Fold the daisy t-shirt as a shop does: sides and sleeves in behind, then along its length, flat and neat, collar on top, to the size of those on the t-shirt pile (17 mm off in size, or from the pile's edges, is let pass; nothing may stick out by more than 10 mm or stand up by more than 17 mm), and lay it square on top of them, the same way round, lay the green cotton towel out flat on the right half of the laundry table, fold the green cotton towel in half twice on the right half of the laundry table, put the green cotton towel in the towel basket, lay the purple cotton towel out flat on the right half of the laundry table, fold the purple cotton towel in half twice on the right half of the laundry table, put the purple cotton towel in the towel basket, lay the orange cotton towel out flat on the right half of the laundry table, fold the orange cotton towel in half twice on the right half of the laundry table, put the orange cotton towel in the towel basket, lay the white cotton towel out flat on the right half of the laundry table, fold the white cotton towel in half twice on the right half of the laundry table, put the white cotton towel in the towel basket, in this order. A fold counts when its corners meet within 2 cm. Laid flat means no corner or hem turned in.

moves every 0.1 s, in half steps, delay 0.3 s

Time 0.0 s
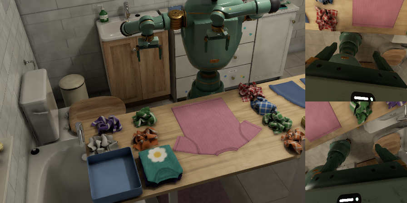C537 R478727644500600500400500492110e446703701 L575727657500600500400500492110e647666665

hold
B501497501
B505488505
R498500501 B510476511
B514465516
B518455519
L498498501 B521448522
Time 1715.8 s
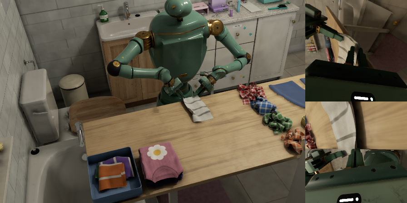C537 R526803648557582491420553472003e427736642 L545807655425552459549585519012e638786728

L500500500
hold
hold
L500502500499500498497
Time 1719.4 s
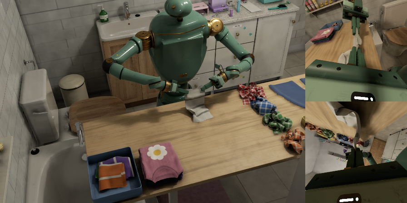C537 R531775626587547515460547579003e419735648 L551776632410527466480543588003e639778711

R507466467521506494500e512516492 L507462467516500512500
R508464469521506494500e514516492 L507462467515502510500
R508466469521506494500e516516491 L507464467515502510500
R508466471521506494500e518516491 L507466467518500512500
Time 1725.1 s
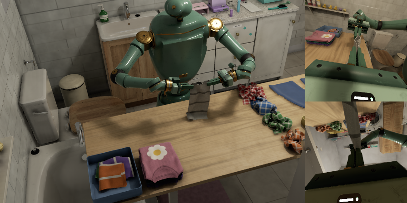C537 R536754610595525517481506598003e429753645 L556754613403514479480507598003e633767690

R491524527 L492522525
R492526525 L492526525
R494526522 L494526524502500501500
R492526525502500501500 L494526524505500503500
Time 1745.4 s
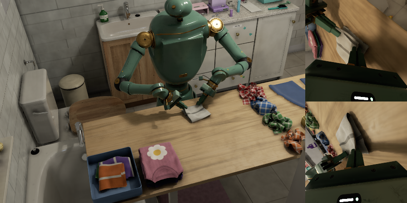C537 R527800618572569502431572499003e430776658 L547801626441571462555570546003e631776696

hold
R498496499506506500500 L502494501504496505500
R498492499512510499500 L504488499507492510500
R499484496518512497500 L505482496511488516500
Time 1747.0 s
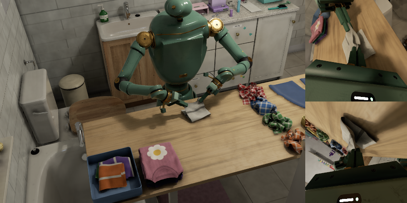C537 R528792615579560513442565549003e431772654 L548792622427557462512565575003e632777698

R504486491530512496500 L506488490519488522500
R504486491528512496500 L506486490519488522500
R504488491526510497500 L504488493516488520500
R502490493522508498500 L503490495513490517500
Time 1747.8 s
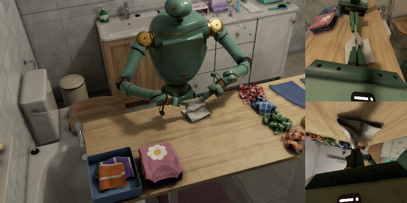C537 R530787611584549523455540580003e434769650 L550787619418543461480542588003e632779700

hold
hold
B503501500
B508501500
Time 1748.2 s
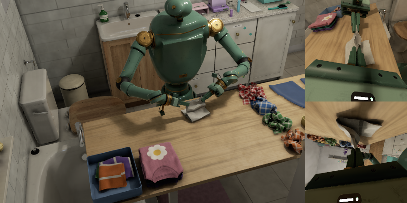C537 R530786611585548523456537582003e435769650 L550786618418541461478539589003e632779700

B512501500
B515502500
B518503500
B521503500
B522503500
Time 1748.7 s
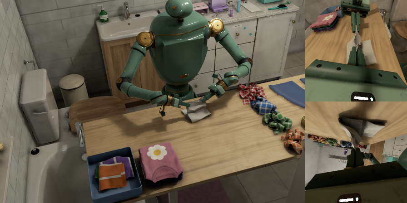C537 R531786608585548523456537582003e436769647 L551786615418541461478540589003e633779697

B522503500
B523503500
B522503500
B520503500
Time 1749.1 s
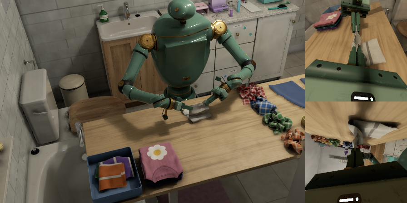C537 R535786600585548523456537582003e439769640 L554787607418541461478539589003e636779690

B517503500
B514502500
B510502500
B506501500
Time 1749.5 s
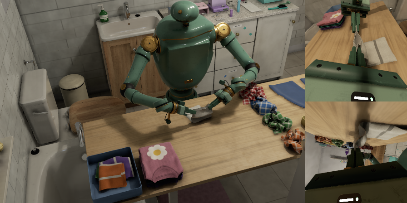C537 R538786591585548523456537582003e443769631 L558787599418541461478539589003e640779681

hold
hold
R499500498507502502500 L500498500505498503500
R503502495514504504500 L501500496512496507500
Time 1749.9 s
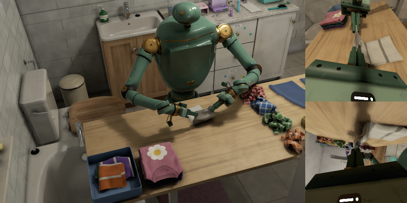C537 R540786587585548523456537582003e445769627 L560787595418541461478539589003e642779677

R504504493521506507500 L502502493521494509500
R504506493524506510500 L504504493525492509500
R504504491526508511500 L506504490526490511500
R506504490528508511500 L506504490527490513500
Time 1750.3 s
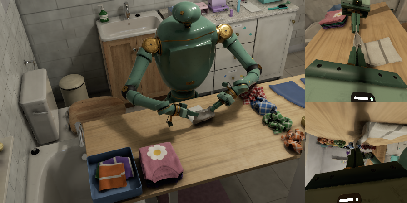C537 R540786587584548524457532584003e445769626 L560786594417541462476535590003e642779676

R506504490528508511500 L506506490526492511500
R506504492526508511500 L506506490526492511500
R506506492526508511500 L504506491526490511500
R506504492528508511500 L504506493526490511500
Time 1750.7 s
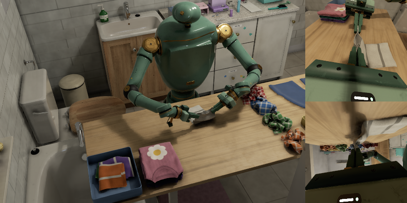C537 R541788585582549529460512591003e449766623 L561788592416541464467515593003e641777674

R504504491526508511500 L506506492526492511500
R503506489525508514500 L507506490527490509500
R507506488523508516500 L507508488528490505500
R508508485522510519500 L509508487529490500500
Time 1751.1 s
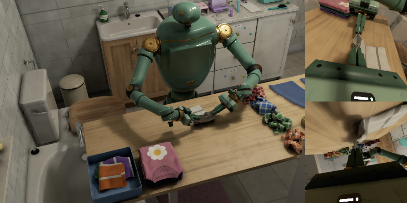C537 R543789583580549535465490593003e453764619 L562789590415541467461494592003e641776673

R508508485519510522500 L508506485529490498500
R506508486519510522500 L506508486529490498500
R506508486519510522500 L506510486529490498500
R504508486517508522500 L506508486526490497500
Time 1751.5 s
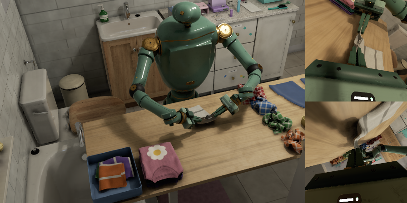C537 R544790580577551539474470592003e458761616 L563791587416544470455473585003e640774669

R505504488513506517500 L505506488522492498500
R504502493510506512500 L505506495516494498500
R501502496 L503502497
L500500500502500499500
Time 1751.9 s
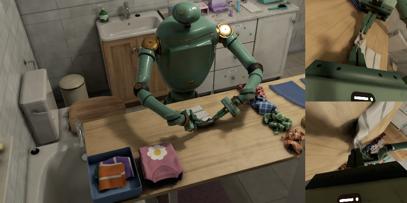C537 R546792576571557542486454587003e465757613 L565793584418551474449457574003e639769664

hold
hold
hold
hold
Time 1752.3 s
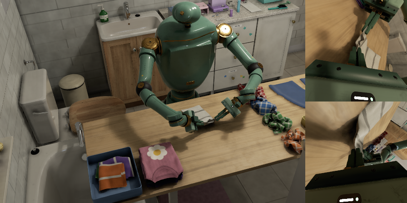C537 R546793575569559542491449586003e468755612 L565794583420554475447452569003e638768663

R497498505496498495500 L499494504492502500500
R496496507491496490500 L498492509485504500500
R494492510485494483500 L496490514478508502500
R491492513481490478500 L494488516472510504500
R492492515481490476500 L494488516469510502500
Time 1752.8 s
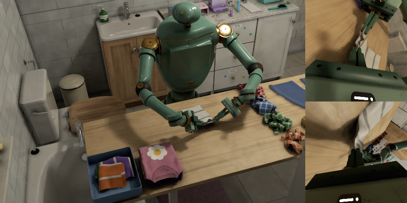C537 R546793576570558542489451587003e467756612 L565793583419553474447455572003e638768663

R492492517481490476500 L492488517469510502500
R491492519481490476500 L491490519469510502500
R491492519481490476500 L491494519469510502500
R493494519478492479500 L493496519469510500500
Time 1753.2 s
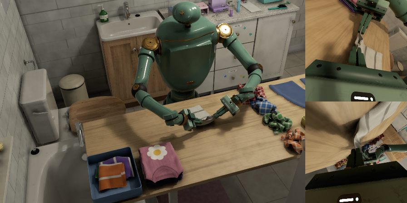C537 R545791578576552539476466591003e461759615 L564791586416546470453470583003e640772668

R493496519475492484500 L493496519469510494500
R491496519473492487500 L491498519472510489500
R489496520472492489500 L491496519473508487500
R491498519470492490500 L491498519471508487500
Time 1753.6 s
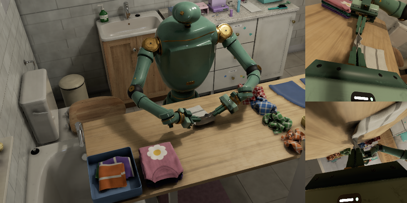C537 R543790582581546536467486593003e455764619 L562790590414538467460489591003e640778673

R493498521470492490500 L491496519471508485500
R493498519470492490500 L493498519471508485500
R493498519470492490500 L491500519473510485500
R491498521470492490500 L491500519473510487500
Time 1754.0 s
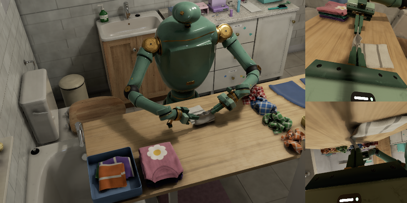C537 R541790586583547531461509592003e449767623 L561790594415539464466512593003e641780676

R492498523471490492500 L491500521473510485500
R492500523469490494500 L492500523474510482500
R490500524469490494500 L490500524476510482500
R489500522469490494500 L490502524476510482500
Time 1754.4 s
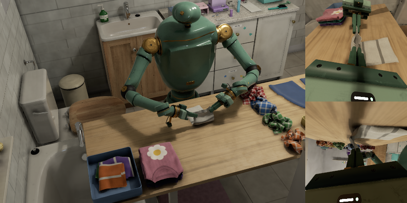C537 R539790590585547525457532584003e444770628 L559790598417540461475535590003e641781679

R489500522470492496500 L491502521476510482500
R491500521470490496500 L491502521476510482500
R489502520470490496500 L489500522476510482500
R489504522475490499500 L488500524480510481500
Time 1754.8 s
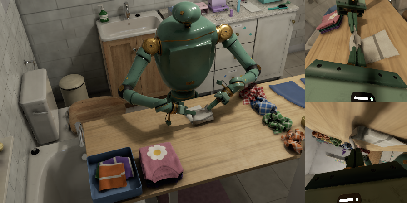C537 R537790595585549520453552571003e439771632 L557790603420544460487554583003e642782682

R491504525477492500500 L488502524484510482500
R489504528476492503500 L489502526484510482500
R489504526476490503500 L488502524485510483500
R491502519482492503500e490504515 L491502519489508484500
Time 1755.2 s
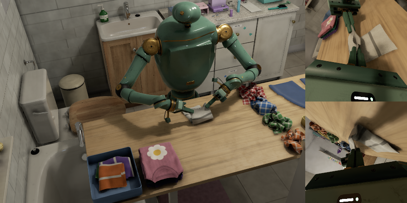C537 R535791599584552515450566556003e435772637 L555791607423548458502567574003e643782683

R496500514488494501500 L495500512493506490500
hold
hold
R501500502498500501500 L501500502499500498500
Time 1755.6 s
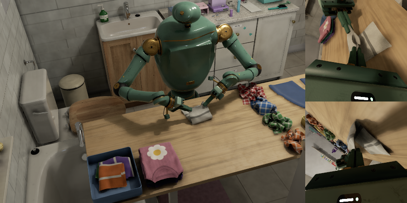C537 R533792604583555511446572542003e431772640 L553791612426553458514573567003e643782683

hold
hold
R498498501
hold
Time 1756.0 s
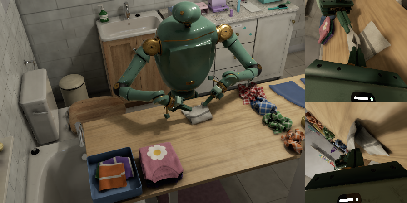C537 R533792604582556511445573540003e431773641 L553791612427554458516574566003e644781683

hold
hold
R499500504496498501500 L497502505498502499500
R496502509492498502500 L493504510496504495500
R494504516490496503500 L492506515493506491500
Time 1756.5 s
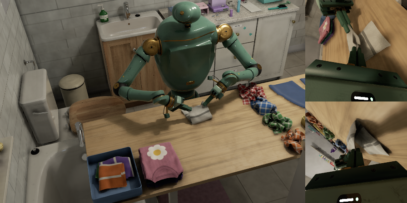C537 R533792605582556511445573540003e431772641 L553791612427554458516574566003e644781683

R491506519486494502500 L490508517492506488500
R491508519484492502500 L491510519492508486500
R493508521485492504500 L489510520492508486500
R493510521485492504500 L491512519492508486500
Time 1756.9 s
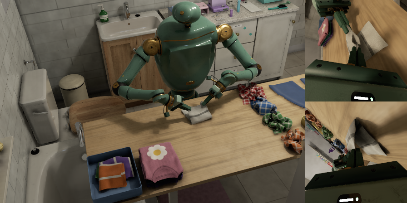C537 R532792607581558509443575534003e429772642 L551792614428556458522575563003e643782683

R491510521483492505500 L491512519494508485500
R491512521483492507500 L491512519493510483500
R493512519484492509500 L493512519493510483500
R493512519484492509500 L493514519495510483500
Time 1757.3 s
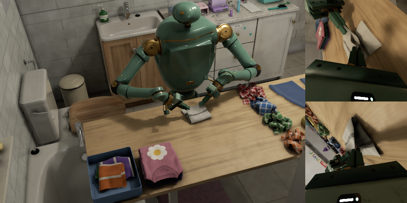C537 R531795611579561507439576522003e427772645 L549795618432561459533576556003e643782683

R493512519486490508500 L493514519495508483500
R491514519488492508500 L493514519496508485500
R493512519487492506500 L494514516496508487500
R494508514489494505500 L496512514497506490500
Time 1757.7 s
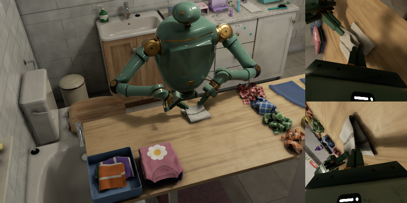C537 R529797615575566504434574509003e425771647 L548798622437567461546573550003e642782681

R494506508493496504500 L494508510498504492500
R497504503497498503500 L497504505
hold
hold
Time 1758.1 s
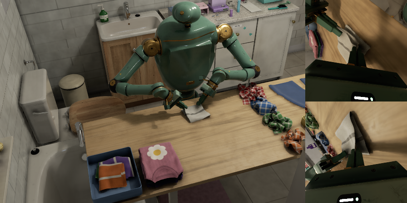C537 R527800618572570502430572499003e424771648 L547801625441571462555570546003e640782679

hold
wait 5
R501500502500500500514 L500500500500500500515
L500500500500500500514
hold
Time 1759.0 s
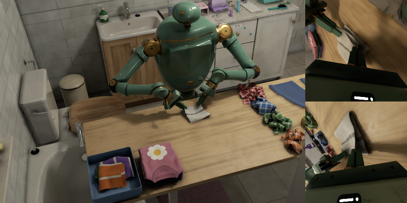C537 R527800618571570502430571498003e423771648 L546801625442572462556570546003e640782679

hold
R500498500 L500498500
hold
R498498499 L502498501
R493500498 L505498503
R487498497 L512498505
R482496495 L517498508
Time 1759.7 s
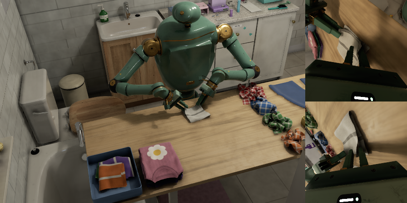C537 R527800618571570502430571498017e424771648 L546801625442572462556570546017e640782679

R481494493 L519496509
R481494491 L519496509
R481494491 L517496510
R481494491 L517494510
